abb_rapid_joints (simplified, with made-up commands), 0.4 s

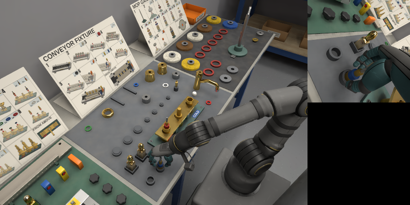R joints -56 -27 -13 140 -31 35 41, 313 193 39, 0 0 -100, 92 39 0, 31, tips 13 17 104, 20 61 105, 5 61 105. Torso joints 352. Base. Camera 85 541 779, 41 -56 -72, -81 -59 -1
MoveAbsJ [-56.5,-27.3,-13.0,140.0,-31.4,34.9,40.9], v10, fine, tool0;
g_MoveTo 31.3;
Set_thumb [12.7,17.5,104.4];
Set_index [19.9,61.4,105.4];
Set_middle [5.1,61.4,105.2];
Set_torso [352.2];
Set_base [0.0,0.0,0.0];

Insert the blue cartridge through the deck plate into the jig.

g_MoveTo 17.3;
Set_thumb [12.8,24.8,104.4];
Set_index [20.0,53.3,105.4];
Set_middle [5.1,53.4,105.2];
